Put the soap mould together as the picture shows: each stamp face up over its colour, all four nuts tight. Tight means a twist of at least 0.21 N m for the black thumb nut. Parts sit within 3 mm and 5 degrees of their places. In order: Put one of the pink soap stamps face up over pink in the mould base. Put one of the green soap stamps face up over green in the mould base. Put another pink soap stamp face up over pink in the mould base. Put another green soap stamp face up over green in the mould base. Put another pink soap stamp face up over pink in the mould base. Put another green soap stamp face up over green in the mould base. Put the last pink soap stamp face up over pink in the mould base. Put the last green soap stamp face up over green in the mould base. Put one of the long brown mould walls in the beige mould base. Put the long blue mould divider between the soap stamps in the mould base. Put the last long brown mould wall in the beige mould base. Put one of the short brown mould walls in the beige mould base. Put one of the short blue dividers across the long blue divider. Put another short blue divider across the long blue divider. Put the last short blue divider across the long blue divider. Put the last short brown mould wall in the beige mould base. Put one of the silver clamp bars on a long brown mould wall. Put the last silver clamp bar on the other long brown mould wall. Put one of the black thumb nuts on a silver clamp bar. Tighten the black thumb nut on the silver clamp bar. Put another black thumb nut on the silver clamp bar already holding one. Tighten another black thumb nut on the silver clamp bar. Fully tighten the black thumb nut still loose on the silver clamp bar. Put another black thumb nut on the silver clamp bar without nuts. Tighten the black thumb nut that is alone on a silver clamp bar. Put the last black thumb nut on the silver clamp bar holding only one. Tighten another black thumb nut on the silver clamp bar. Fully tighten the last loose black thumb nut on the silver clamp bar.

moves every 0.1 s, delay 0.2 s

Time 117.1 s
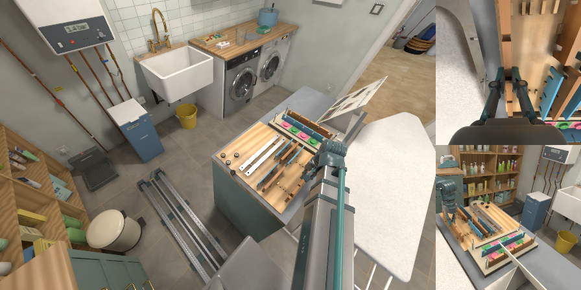C552 R611671337500600500432500573011e600615315

R500464500
R500473500
hold
hold
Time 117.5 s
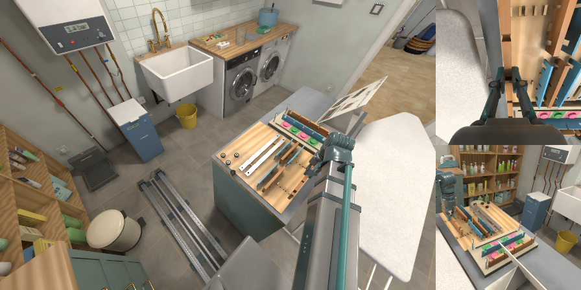C552 R611662337500600500432500573011e600607315

hold
R501489505500503500500
R502477512500507500500
R504466523500514500500
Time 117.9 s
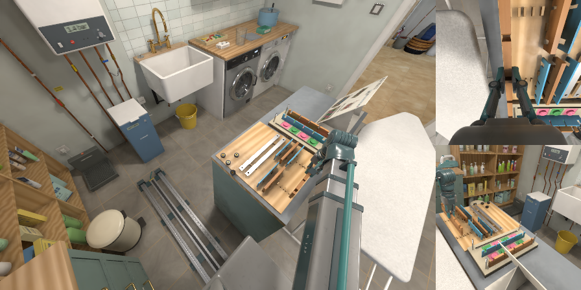C552 R611658337500600500432500574011e600604315

R506463531501519500500
R507465536501522500500
R507467538502523500500
R507471539501524501500
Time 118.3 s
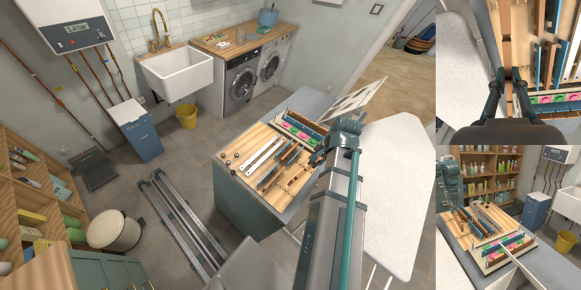C552 R613647345500600501446499584011e601596321

R507473539502524501500
R508477539501524501500
R508479539501523501500
R507481539501524501500
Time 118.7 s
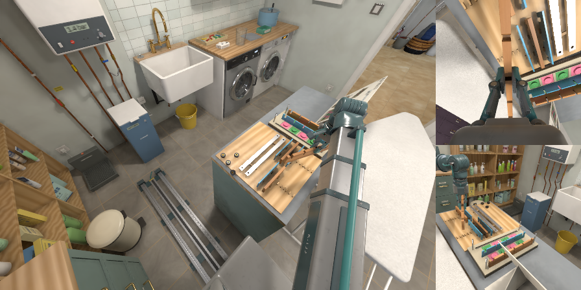C552 R615637358499600502471498596011e605587334

R507482539502524501500
R507485539502524501500
R507488539502523501500
R507491539501523501500
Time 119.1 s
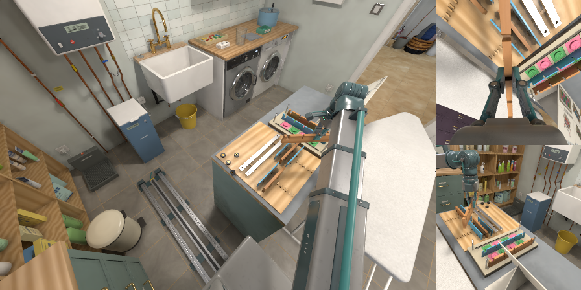C552 R618630372499600504500496600011e608581346

R507494539501523501500
R507497538501524501500
R508502538502524501500
R507507538502524502500
